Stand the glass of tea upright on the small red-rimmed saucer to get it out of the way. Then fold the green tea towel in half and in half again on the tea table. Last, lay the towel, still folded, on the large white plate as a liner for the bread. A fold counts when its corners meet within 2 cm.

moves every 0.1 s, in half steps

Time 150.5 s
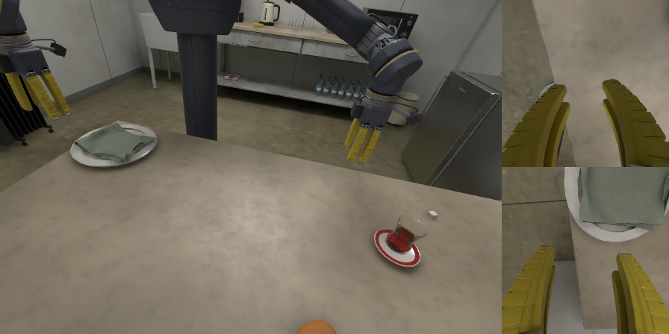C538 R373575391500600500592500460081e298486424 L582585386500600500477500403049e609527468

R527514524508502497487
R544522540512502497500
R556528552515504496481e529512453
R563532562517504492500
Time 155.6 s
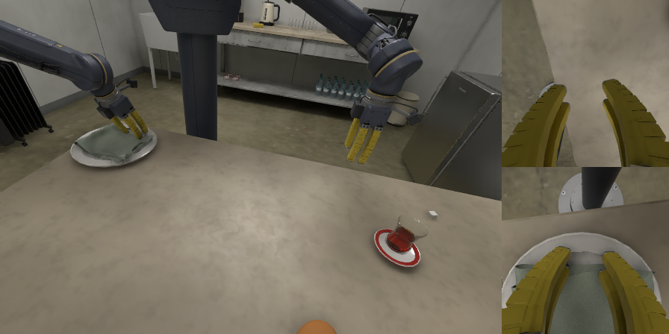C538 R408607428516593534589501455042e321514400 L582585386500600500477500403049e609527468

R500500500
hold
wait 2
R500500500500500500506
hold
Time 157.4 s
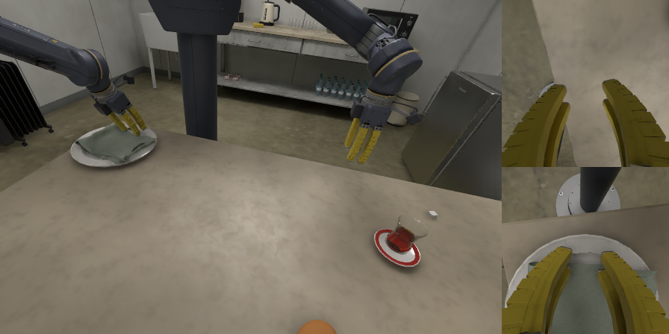C538 R406605429519593533589498455032e318513402 L582585386500600500477500403049e609527468

hold
hold
R500506500
R500512500
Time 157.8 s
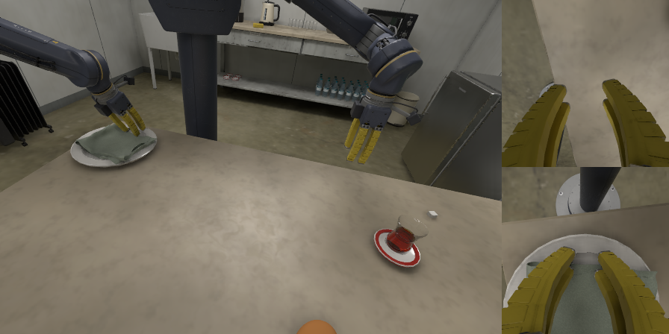C538 R407606429519593533589498455031e318513402 L582585386500600500477500403049e609527468

R499512502
R499510502
R500506500
hold
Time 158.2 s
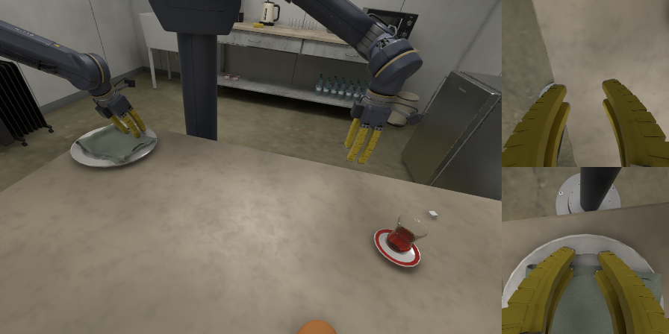C538 R406608429519593533589498455030e319514402 L582585386500600500477500403049e609527468

hold
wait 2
R500504500500500500506
hold
R498504499500500500511
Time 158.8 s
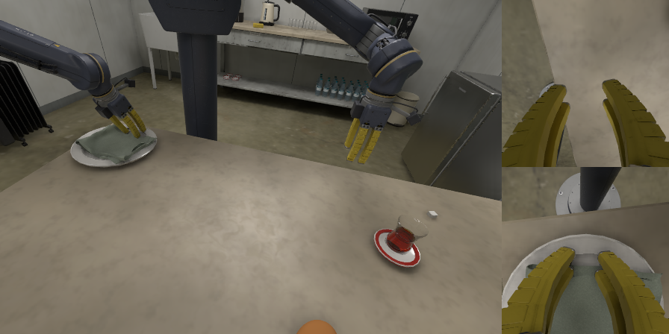C538 R406608429519593533589498455031e319514402 L582585386500600500477500403049e609527468

R497504501
R495504502
hold
hold
hold
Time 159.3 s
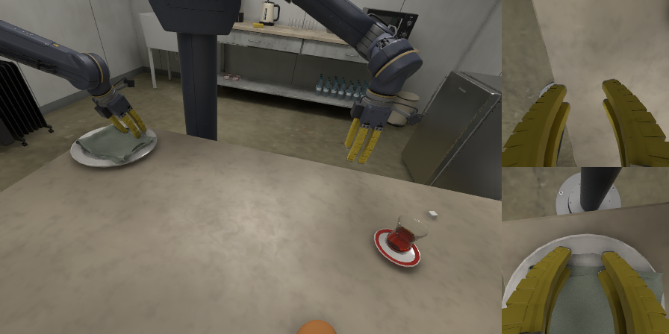C538 R406608429519593532589498455041e318514403 L582585386500600500477500403049e609527468

R500500500
hold
hold
hold
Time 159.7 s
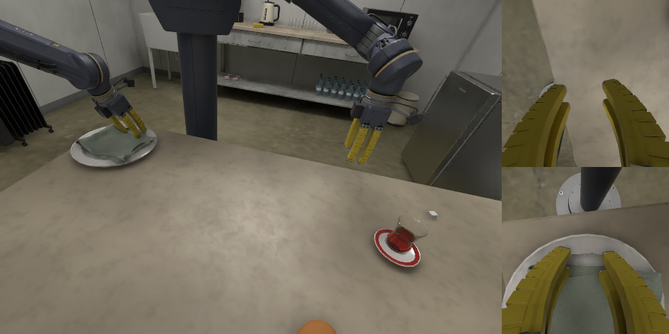C538 R406608429519593532589498455042e318514403 L582585386500600500477500403049e609527468

R500500500
hold
hold
hold
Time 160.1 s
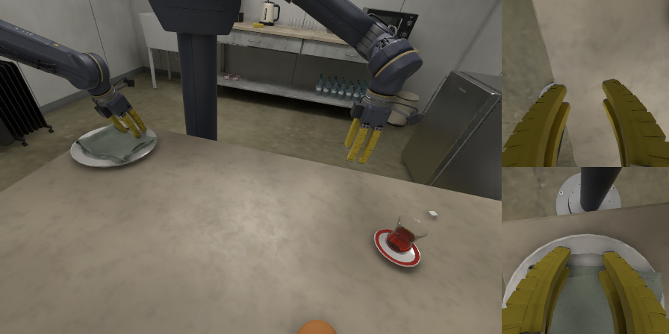C538 R406607429519593533589498455042e318514403 L582585386500600500477500403049e609527468

R500504500500500500504
R500506500499500497509
hold
hold
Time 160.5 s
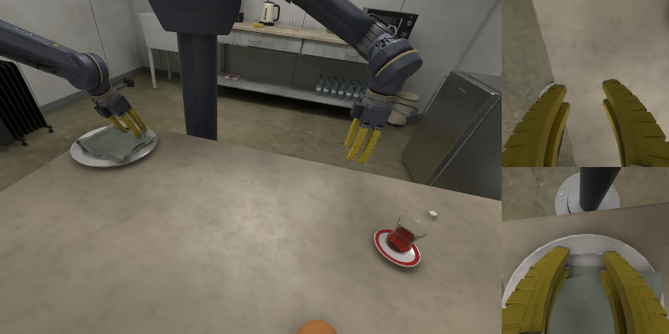C538 R406608429519593532589497455050e318514403 L582585386500600500477500403049e609527468

hold
R499504502500500500497
hold
hold
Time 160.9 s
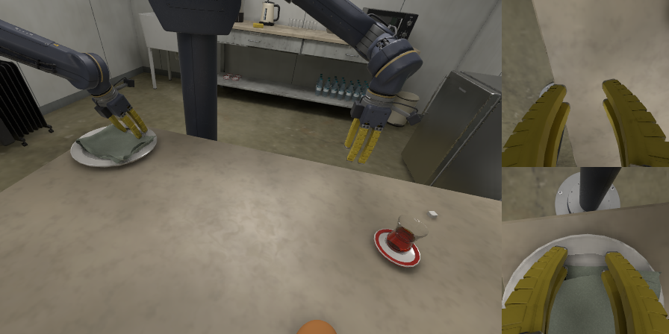C538 R406608429519593532589497455050e318514403 L582585386500600500477500403049e609527468

R500504500500500500496
hold
R500504500
hold
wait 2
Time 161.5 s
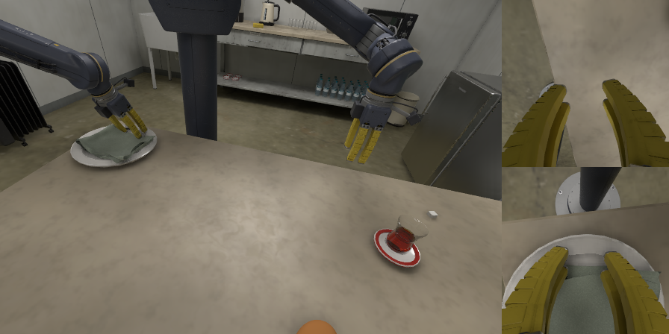C538 R406608429519593532589497455049e318514403 L582585386500600500477500403049e609527468

R500490500
R500476500
R500472500
R500476500502500501503
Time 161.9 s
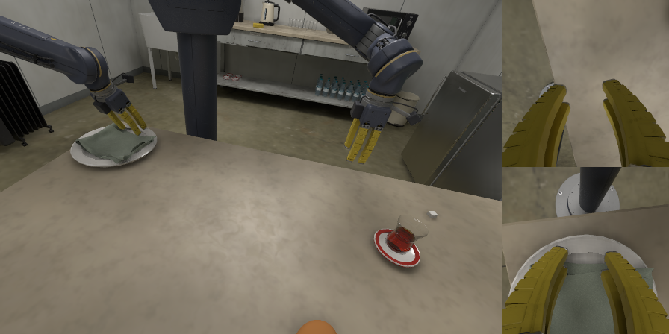C538 R406604429519593532589497455049e317512404 L582585386500600500477500403049e609527468

R500486500
hold
R499500502
R500500500
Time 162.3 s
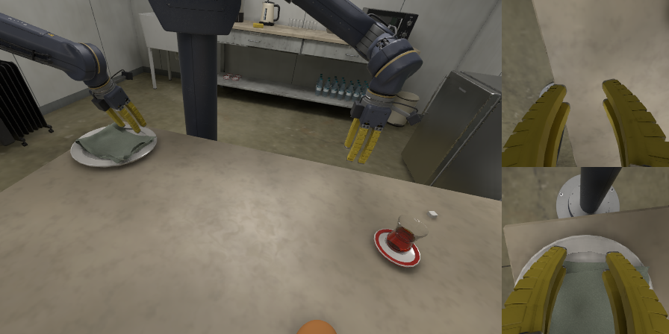C538 R406602429519593532589497455053e317511403 L582585386500600500477500403049e609527468

R499486493
R494468484
R486452472
R480442459497500501506
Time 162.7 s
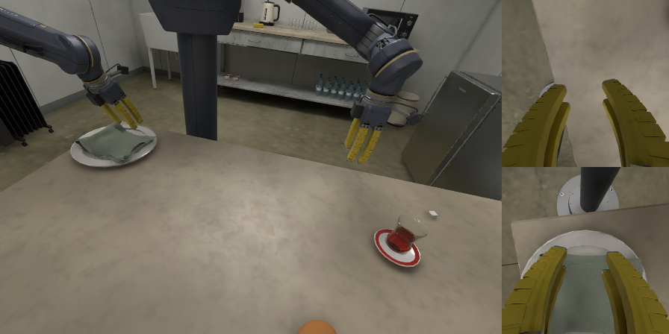C538 R404595426519593532589497455053e314506404 L582585386500600500477500403049e609527468

R470442442491498505500
R460450426485498511514
R454456415479498513500
R451462410477498512515
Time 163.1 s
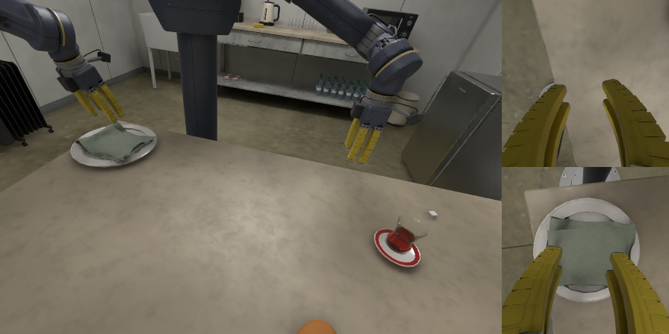C538 R397585413514596524590498456065e309495408 L582585386500600500477500403049e609527468

R451464410479498513500
R451464410478496515504
R456468418479496513500
R464474432483498510500
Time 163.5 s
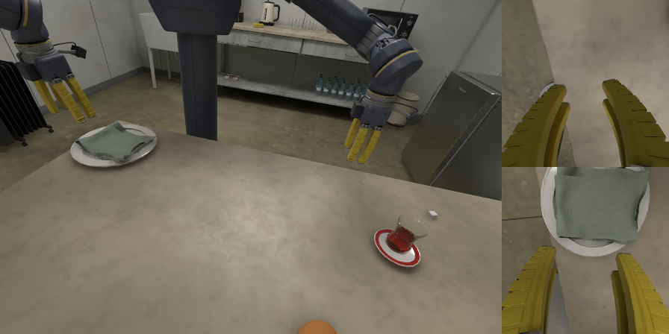C538 R386576392504600507591499459079e305488411 L582585386500600500477500403049e609527468

R472482449488500508500e497480501
R482488466491500507500
R491492481
hold
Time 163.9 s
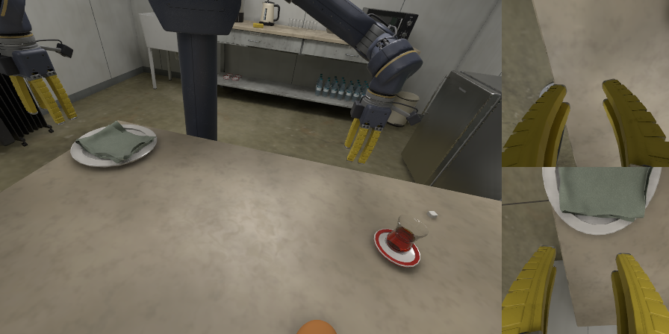C538 R381573383500600500591500459079e305485412 L582585386500600500477500403049e609527468

hold
hold
hold
hold
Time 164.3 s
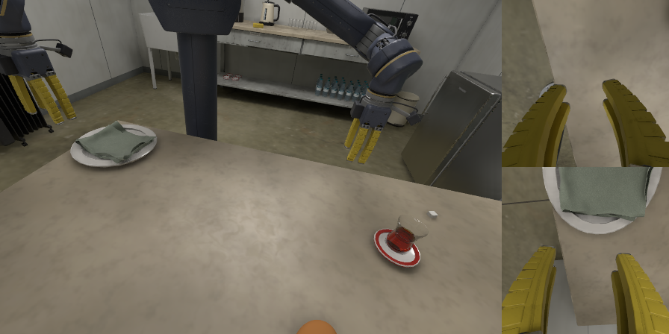C538 R381573383500600500591500459079e305485412 L582585386500600500477500403049e609527468

hold
hold
hold
hold
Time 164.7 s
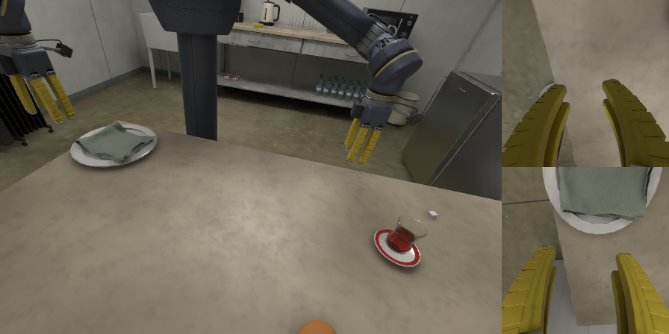C538 R381573383500600500591500459079e305485412 L582585386500600500477500403049e609527468

done
